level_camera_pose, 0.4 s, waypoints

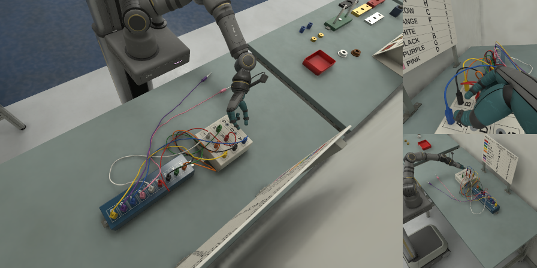R 202 613 383, 42 61 -68, -82 -6 -57, 13, tips 13 21 104, 13 57 105, 5 37 62. Base. Camera 747, 8 87 48, 100 -10 0
R550653346542561432418494443013t500500500i500500500m500500500 B500500500

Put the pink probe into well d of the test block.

R546647365518579442405499469013t500501500m500500499
